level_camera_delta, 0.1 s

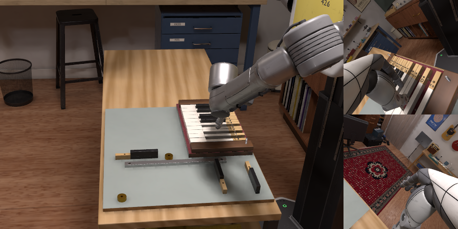R -97 307 1443, 0 100 0, -93 0 -37, 104, tips 9 -10 133, 25 112 135, 7 113 135, -11 113 131. L 175 722 1188, -15 99 7, -33 1 -94, 8, tips 16 -33 134, 16 -69 136, 6 -47 80, -11 -44 71. Camera 810, 2 51 86, 100 -3 0

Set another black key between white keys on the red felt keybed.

R500500501 L497501457500531500501t499500500i500500500m500500499r500500500
